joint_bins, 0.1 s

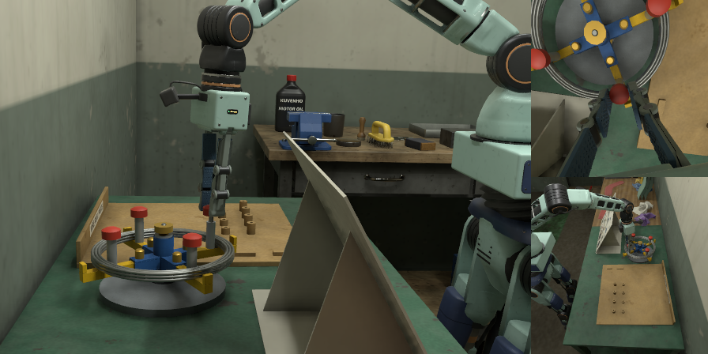R joints 15 54 46 83 -43 58 17, 606 136 991, 5 2 -100, 40 -92 0, 27. Torso joints 455. Base. Camera 640 1147 1249, -12 -97 -21, -99 11 4

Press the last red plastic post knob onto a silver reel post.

128 128 128 128 128 127 128 26 128 128 128 128
